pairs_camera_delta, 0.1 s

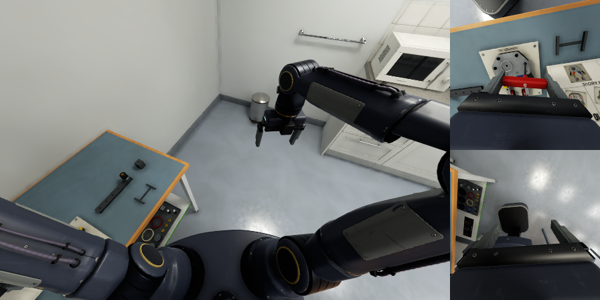R 173 -29 542, 0 63 78, 100 -6 5, 110. L -602 387 505, 0 63 78, -63 61 -48, 83. Base. Camera 775, 0 -63 -78

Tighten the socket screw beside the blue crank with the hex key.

R: position x=+0 y=+0 z=+0 | L: position x=+0 y=+1 z=+0 rotation rx=-0.1 ry=+16.9 rz=+21.0 grip=-10
